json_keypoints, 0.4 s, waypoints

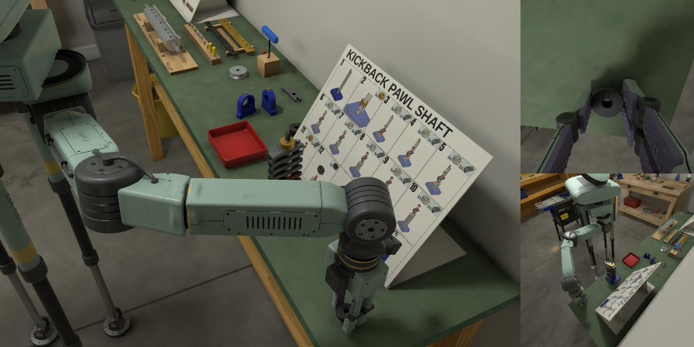R 732 -395 33, 0 1 -100, 46 -89 0, 32. Base. Camera 545 -843 761, 7 74 -67, 100 -9 0
{"arm": {"points": [731.6, -395.5, 153.4, 720.2, -371.6, 33.5, 743.8, -417.7, 33.3]}, "base": [0.0, 0.0, 0.000]}

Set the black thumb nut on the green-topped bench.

{"arm": {"points": [731.5, -394.9, 140.5, 716.8, -364.3, 20.6, 747.5, -423.9, 20.4]}, "base": [0.0, -0.2, 0.000]}
